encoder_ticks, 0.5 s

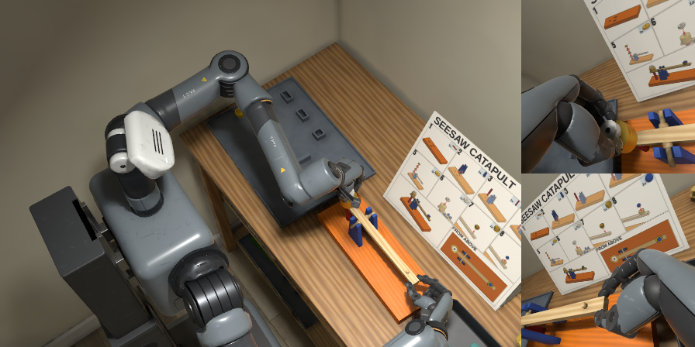R joints -10 52 11 103 107 -57 26, 509 -336 113, 1 93 -37, 97 -11 -22, 7, tips 17 28 123, 24 58 125, 6 45 63, -14 43 56. L joints 87 30 -86 112 56 -99 125, 507 -64 171, -1 1 -100, -91 -42 0, 22, tips 17 -26 123, 25 -65 124, 6 -65 124, -14 -43 57. Torso joints 631. Camera -1 -751 1562, 21 52 -83, 85 -52 -11
1931,2641,2172,3225,3260,1404,2339,7,17,28,123,24,58,125,6,45,63,-14,43,56,3041,2387,1073,3319,2690,919,3466,22,17,-26,123,25,-65,124,6,-65,124,-14,-43,57,631

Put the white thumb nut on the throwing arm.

1934,2635,2165,3215,3258,1405,2329,0,22,44,119,24,42,118,6,45,63,-13,43,56,3030,2447,1041,3374,2613,1038,3328,7,18,-37,121,25,-61,123,6,-58,122,-13,-42,57,638
